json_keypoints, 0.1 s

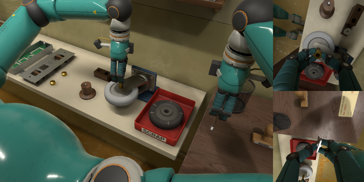R 391 -318 227, 1 1 -100, -98 -21 -1, 2, tips 0 -11 145, 12 12 146, -12 4 145. L 451 12 142, -5 0 -100, 95 29 -5, 11, tips 0 15 145, 12 -14 146, -12 -13 147. Base. Camera -20 -330 624, 63 37 -69, 52 -86 1
{"right": {"points": [390.1, -319.2, 346.6, 402.1, -316.1, 226.7, 380.5, -320.8, 226.4], "thumb": [0.0, -11.2, 144.9], "index": [11.5, 12.2, 146.1], "middle": [-11.5, 3.8, 145.2]}, "left": {"points": [456.5, 12.7, 262.2, 465.7, 16.7, 141.6, 436.2, 7.6, 143.0], "thumb": [0.0, 14.7, 145.0], "index": [11.5, -13.7, 146.5], "middle": [-11.5, -12.8, 146.6]}, "base": [0.0, 0.0, 0.000]}

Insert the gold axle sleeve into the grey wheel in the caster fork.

{"right": {"points": [390.1, -319.3, 346.7, 401.1, -316.3, 226.9, 381.6, -320.6, 226.6], "thumb": [0.0, 3.4, 138.0], "index": [11.5, -0.4, 140.5], "middle": [-11.5, -6.0, 140.5]}, "left": {"points": [456.5, 12.7, 256.2, 460.5, 15.1, 135.8, 441.4, 9.2, 136.7], "thumb": [0.0, 0.5, 138.2], "index": [11.5, -1.9, 141.7], "middle": [-11.5, -1.2, 142.0]}, "base": [0.2, 0.0, 0.000]}
